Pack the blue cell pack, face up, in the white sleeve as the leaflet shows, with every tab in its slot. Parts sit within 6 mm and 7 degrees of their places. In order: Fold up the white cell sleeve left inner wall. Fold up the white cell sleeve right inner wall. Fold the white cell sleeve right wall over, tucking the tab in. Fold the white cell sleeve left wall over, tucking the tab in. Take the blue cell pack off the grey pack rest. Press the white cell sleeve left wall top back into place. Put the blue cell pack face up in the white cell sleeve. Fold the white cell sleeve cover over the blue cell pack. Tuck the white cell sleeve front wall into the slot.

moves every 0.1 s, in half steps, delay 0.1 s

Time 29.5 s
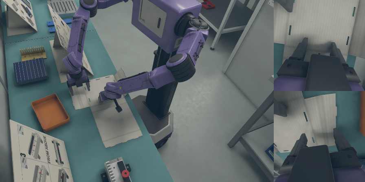C549 R444733448506600503408506461079e449649525 L478738443479586546591501541066e553638405

hold
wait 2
R494506497
R491508494
R487512494
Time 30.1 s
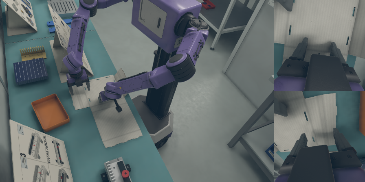C549 R444733448506600503408506461079e449649525 L478738443479586546591501541066e553638405

R485514493
R485518493
R485520493
R487522492
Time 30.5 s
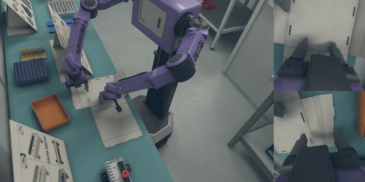C549 R442735447506600503408506461079e450651523 L478738443479586546591501541066e553638405

R489522494
R493522495
R494522497
R494518497
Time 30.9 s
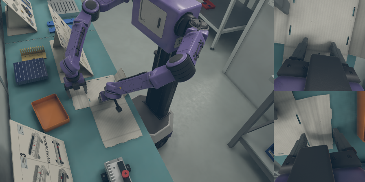C549 R440738446506600503408507461079e452653521 L478738443479586546591501541066e553638405

R496516497
hold
hold
hold
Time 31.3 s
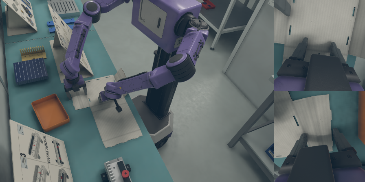C549 R440741446506600503408506461079e453655521 L478738443479586546591501541066e553638405

R500504500
R504504501
R506504501
R508502503
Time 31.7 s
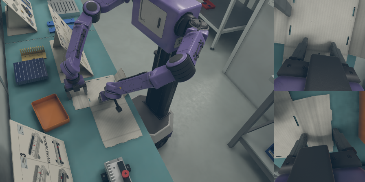C549 R440741446505600502408506461079e453655521 L478738443479586546591501541066e553638405

hold
R504500501
R502496498
R502492498
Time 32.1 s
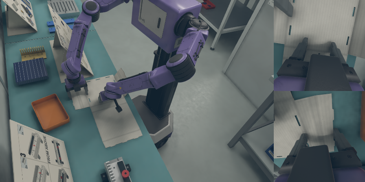C549 R441741447505600502408506461079e452654522 L478738443479586546591501541066e553638405

R502488498
R504486499e494496509
R506482501
R510478502
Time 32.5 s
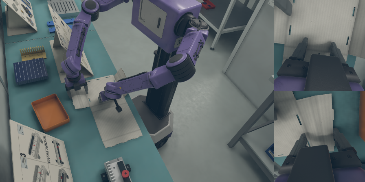C549 R441738447505600502408506461080e451653523 L478738443479586546591501541066e553638405

R512476502
R513474504
R515476505
R519476506
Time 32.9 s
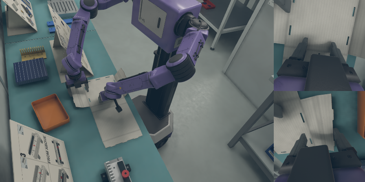C549 R442734447505600502408505461080e450651524 L478738443479586546591501540066e553638405

R519476507 L500514500
R517474507
R517478509 L500516500
R519480509
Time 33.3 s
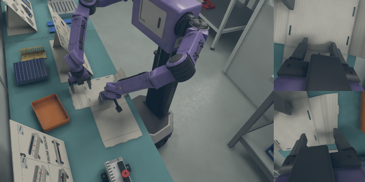C549 R446730449505600502408506461079e448647526 L478738443479586546591501540066e553638405

R519484507
R515488505
R510494502
hold
